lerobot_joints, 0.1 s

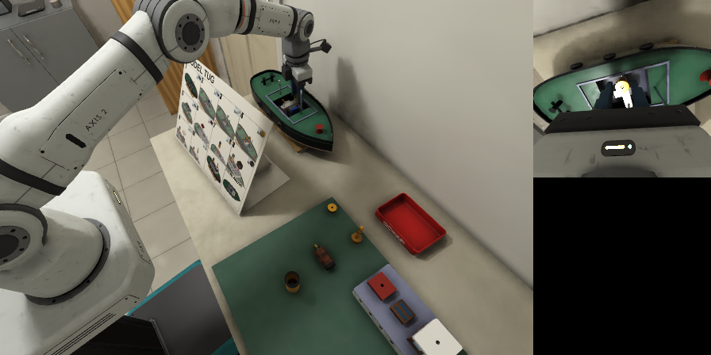R joints -12 70 48 0 61 -151, 774 158 105, -1 0 -100, -28 -96 0, 32. Torso joints 604. Base. Camera 307 -386 675, 28 50 -82, 79 -60 -10
{"j1.pos": -12.4, "j2.pos": 70.3, "j3.pos": 48.5, "j4.pos": 0.3, "j5.pos": 61.5, "j6.pos": -151.4, "grip.pos": 29, "t1.pos": 604.1, "forward.pos": 0.0, "left.pos": 0.0, "turn_left.pos": 0.0}

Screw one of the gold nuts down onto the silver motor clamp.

{"j1.pos": -12.5, "j2.pos": 70.3, "j3.pos": 48.4, "j4.pos": 0.3, "j5.pos": 61.5, "j6.pos": -151.3, "grip.pos": 16, "t1.pos": 604.1, "forward.pos": 0.1, "left.pos": 0.0, "turn_left.pos": 0.0}
